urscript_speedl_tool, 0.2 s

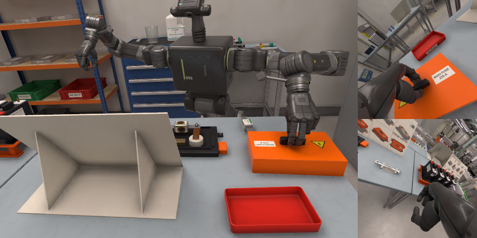R -437 273 1081, 0 100 0, -44 0 -90, 5, tips 17 32 107, 18 62 107, 6 44 74, -10 40 66, -21 39 60. L 306 395 582, 0 100 -3, 13 3 99, 15, tips 15 -33 124, 23 -63 125, 7 -63 125, -10 -43 56, -22 -42 51. Base. Camera 467, -4 46 89, 100 8 0

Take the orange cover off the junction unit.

speedl(in_tool([0.000, 0.000, 0.000, 0.00, 0.00, 0.00]), a=5) # right
rq_move(240) # right
set_thumb([0.000, 0.000, 0.000]) # right
set_index([0.000, 0.000, 0.000]) # right
set_middle([0.000, 0.000, 0.000]) # right
set_ring([0.000, 0.000, 0.000]) # right
set_little([0.000, 0.000, 0.000]) # right
speedl(in_tool([0.000, 0.000, 0.000, 0.00, 0.00, 0.00]), a=5) # left
rq_move(195) # left
set_thumb([-0.001, 0.025, 0.000]) # left
set_index([0.000, -0.021, 0.000]) # left
set_middle([0.000, -0.021, 0.000]) # left
set_ring([0.002, 0.002, 0.009]) # left
set_little([-0.001, 0.002, 0.008]) # left
set_base([0.000, 0.000, 0.00])
